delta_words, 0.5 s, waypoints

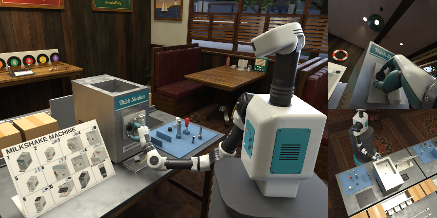R -158 544 1106, -74 0 67, 17 -97 19, 20, tips 23 22 124, 17 70 126, 6 45 69, -10 42 62, -22 41 56. Base. Camera 759, 1 36 93, 100 -3 0

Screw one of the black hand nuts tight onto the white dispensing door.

R right 0 tipaway 0 close 20t489518498i511481497m500500500r500500500l500500500 B500500500
